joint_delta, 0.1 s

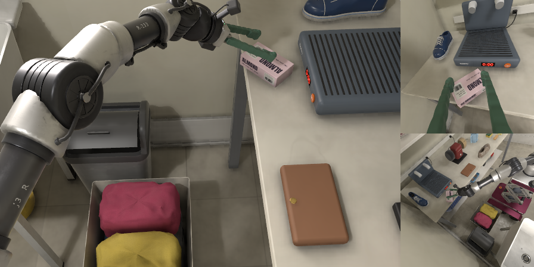R joints -69 69 -20 44 -40 35 77, 573 700 970, 78 26 -57, 31 -95 0, 69. Torso joints 180. Camera 387 -91 1708, 2 59 -81, 100 -5 0

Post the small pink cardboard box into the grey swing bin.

R499503493502497492509500
